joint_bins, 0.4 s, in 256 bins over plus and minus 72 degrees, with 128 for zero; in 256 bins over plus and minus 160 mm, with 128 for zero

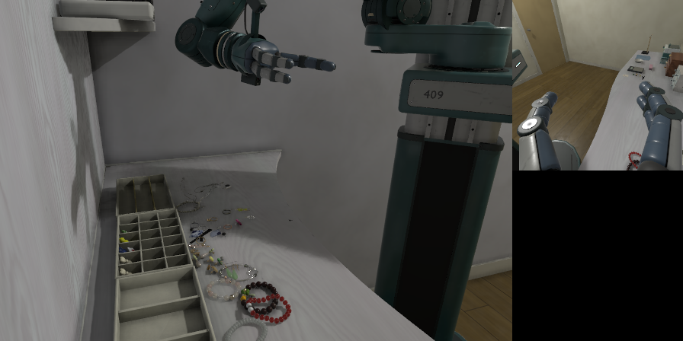R joints 77 -26 56 89 55 104 -62, 378 -209 1081, 24 96 -12, 97 -24 0, 96, tips 0 -56 123, 10 54 124, -10 54 124. Torso joints 755. Camera 898 -28 1130, -84 -42 -35, -45 89 1

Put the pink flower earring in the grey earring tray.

130 133 135 117 107 106 132 163 128 134 128 128 117 128 128 117 128 128
